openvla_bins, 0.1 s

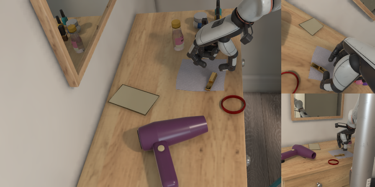R 233 -81 1036, 18 70 70, -88 -21 43, 21, tips 24 36 154, 24 96 156, 9 62 105, -14 57 94, -30 55 85. Camera 1664, -17 -69 -70

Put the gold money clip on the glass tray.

130 134 136 128 128 129 39 128 128 128 128 128 128 128 128 128 128 128 128 128 128 128
